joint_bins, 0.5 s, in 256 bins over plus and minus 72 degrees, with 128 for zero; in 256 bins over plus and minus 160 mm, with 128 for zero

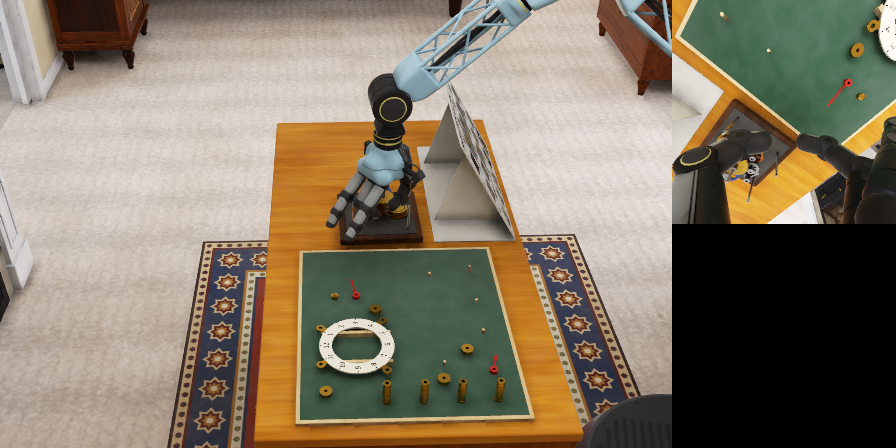R joints 22 52 29 87 -30 48 -34, 808 -36 138, 1 1 -100, 62 79 2, 29, tips 0 -27 158, 30 125 157, 0 25 160, -30 124 157. Torso joints 605. Camera 600 1388 1205, 17 -78 -61, -98 -21 -1

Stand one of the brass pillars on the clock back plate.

115 127 127 133 128 124 138 48 128 128 128 128 128 128 128 128 128 128 128 128 128
